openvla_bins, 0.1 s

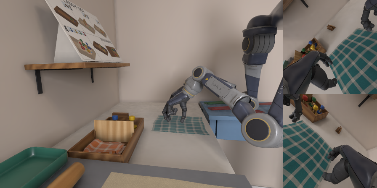R 219 88 978, 3 98 17, -100 1 8, 45, tips 15 17 124, 23 77 125, 6 77 125, -10 40 66, -22 40 59. L 160 119 772, 2 99 17, 92 5 -40, 46, tips 15 -16 124, 24 -77 126, 6 -77 125, -10 -40 66, -22 -39 60. Base. Camera 1114, -3 -98 -17

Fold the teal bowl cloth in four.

128 128 128 128 128 128 120 128 128 128 128 128 128 128 128 128 128 128 128 128 128 128 129 129 129 128 128 128 122 128 128 128 128 128 128 128 128 128 128 128 128 128 128 128 128 128 128
